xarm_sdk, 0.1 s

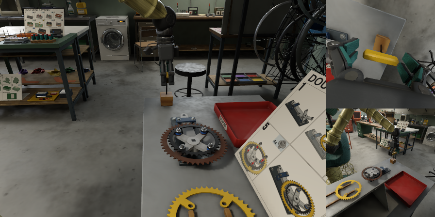R 779 -289 997, 4 -3 -100, 82 58 1, 106. Base. Camera 75 -714 1312, 74 47 -48, 53 -85 0
arm.set_servo_cartesian([779.0, -288.9, 997.4, 179.3, 2.9, 125.2])
arm.set_gripper_position(804)
base.move(0.0, 0.0, 0.0)

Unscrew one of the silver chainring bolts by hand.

arm.set_servo_cartesian([779.5, -288.3, 998.8, 179.7, 2.5, 125.2])
arm.set_gripper_position(818)
